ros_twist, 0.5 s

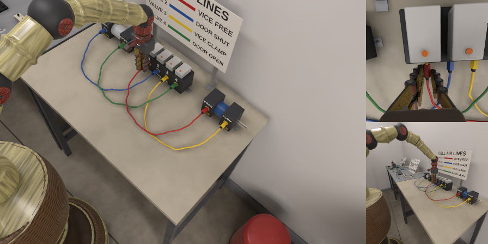R 718 -244 55, -1 0 -100, -43 -90 0, 15. Base. Camera -144 -573 1115, 52 6 -85, 28 -95 10

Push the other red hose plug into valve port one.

twist: {linear: {x: 0.012, y: -0.005, z: 0.000}, angular: {x: 0.00, y: 0.00, z: 0.00}}
gripper: {position: 0.000}
cmd_vel: {linear: {x: 0.000, y: 0.000}, angular: {z: 0.000}}
